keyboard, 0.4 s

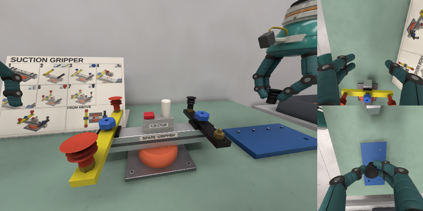R 293 64 259, 0 100 1, -16 -1 99, 15, tips 0 -16 144, 12 15 146, -12 18 146. L -311 69 179, 0 100 0, -16 0 99, 69, tips 0 44 145, 12 -43 147, -12 -43 147. Base. Head -24 20. Camera 226, 0 34 94, 100 0 0

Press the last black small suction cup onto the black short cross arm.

R> a63 r6 s30 x15
